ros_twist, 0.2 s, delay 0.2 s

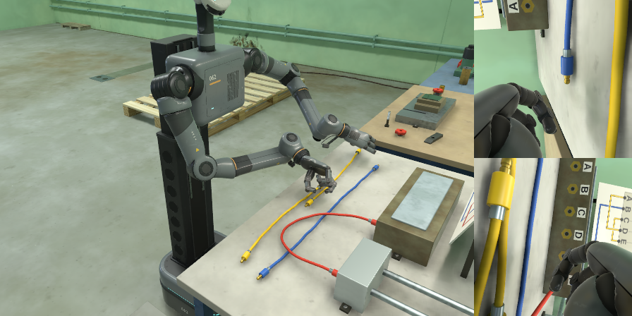R 544 6 57, 46 -69 -56, 86 50 9, 15, tips 18 24 108, 26 68 108, 6 44 75, -13 40 67. L 553 454 49, 25 77 -58, -96 26 -7, 16, tips 17 -24 108, 26 -68 109, 6 -44 75, -13 -40 67. Base. Camera 974 -1032 795, -54 70 -48, 80 60 -2

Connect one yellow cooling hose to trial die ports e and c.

right_twist: {linear: {x: 0.003, y: -0.003, z: 0.007}, angular: {x: 0.00, y: 0.00, z: 0.05}}
right_gripper: {position: 0.017}
right_thumb: {thumb_x: 0.000, thumb_y: 0.000, thumb_z: 0.000}
right_index: {index_x: -0.002, index_y: 0.010, index_z: 0.003}
right_middle: {middle_x: 0.000, middle_y: -0.005, middle_z: 0.002}
right_ring: {ring_x: 0.000, ring_y: 0.000, ring_z: 0.005}
left_twist: {linear: {x: -0.001, y: 0.006, z: 0.007}, angular: {x: 0.00, y: 0.00, z: 0.00}}
left_gripper: {position: 0.017}
left_thumb: {thumb_x: 0.001, thumb_y: 0.001, thumb_z: 0.007}
left_index: {index_x: 0.003, index_y: -0.010, index_z: 0.004}
left_middle: {middle_x: 0.000, middle_y: 0.000, middle_z: 0.006}
left_ring: {ring_x: 0.000, ring_y: 0.000, ring_z: 0.007}
cmd_vel: {linear: {x: 0.000, y: 0.000}, angular: {z: 0.00}}
